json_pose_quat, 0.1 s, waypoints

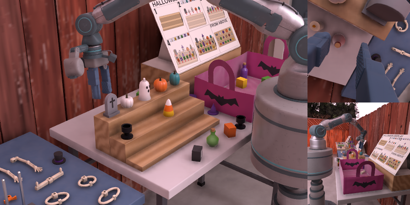R 624 352 177, -17 10 -98, -10 99 12, 46. Base. Camera -425 1415 861, 54 -72 -43, -80 -60 -1
{"arm": {"position": [0.624, 0.352, 0.177], "rotation": [0.082, 0.055, -0.993, -0.057], "gripper": 0.046}, "base": [0.000, 0.000, 0.000]}

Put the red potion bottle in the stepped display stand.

{"arm": {"position": [0.645, 0.345, 0.131], "rotation": [0.070, 0.043, -0.996, -0.047]}, "base": [0.001, 0.001, 0.000]}
